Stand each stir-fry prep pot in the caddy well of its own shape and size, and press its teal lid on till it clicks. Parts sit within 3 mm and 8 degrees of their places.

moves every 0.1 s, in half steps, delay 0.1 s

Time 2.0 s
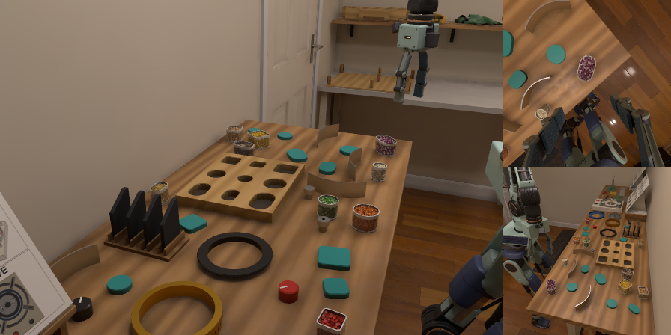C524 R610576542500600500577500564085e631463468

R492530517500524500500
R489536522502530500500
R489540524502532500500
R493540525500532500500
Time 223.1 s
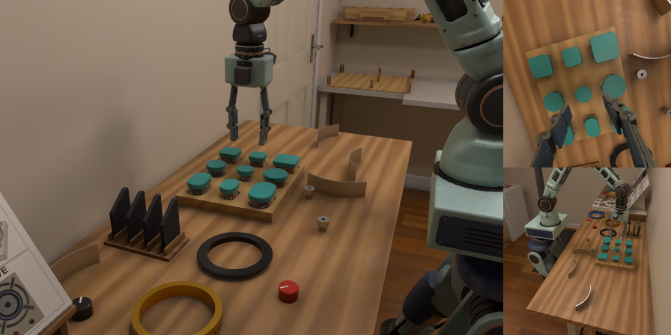C524 R501587492499600500594501465066e560473445

R539442471500500500540
R535452475500500498540
R528466480500500498529
R520478485
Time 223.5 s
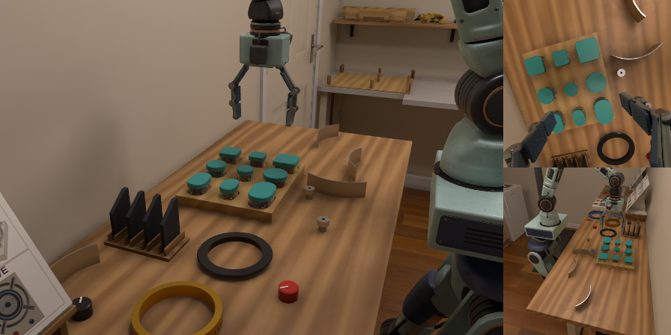C524 R509574485499600501594501465128e575465440

R511488493
R504496498
hold
hold
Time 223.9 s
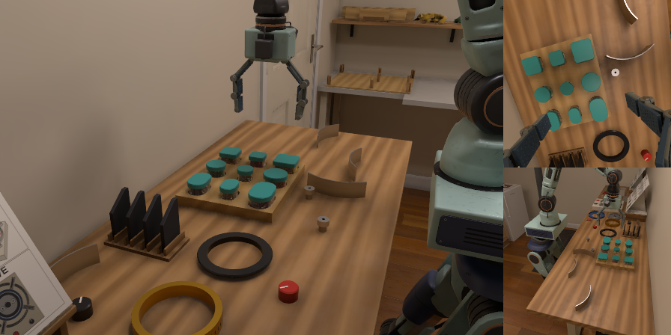C524 R511573484499600501594501465129e578464440

hold
hold
hold
hold
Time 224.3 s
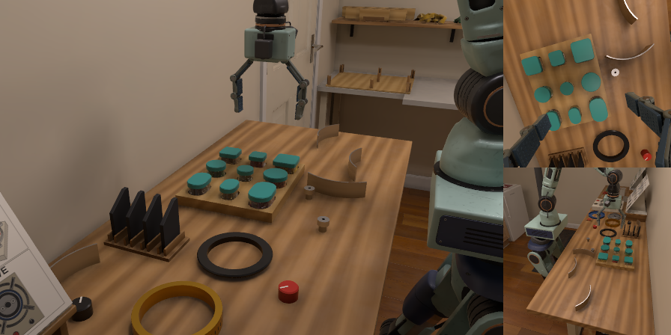C524 R511573484500600501594501465129e577464440

hold
hold
hold
hold
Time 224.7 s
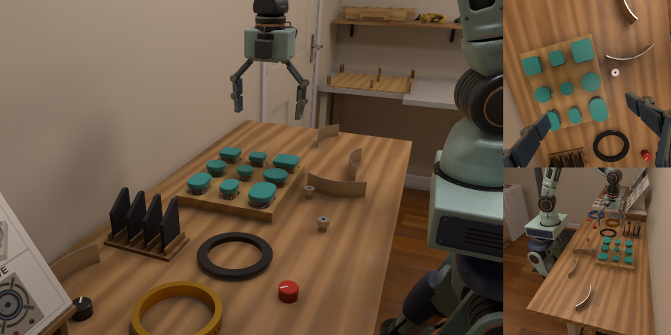C524 R511573484500600501594501465129e577464440

done
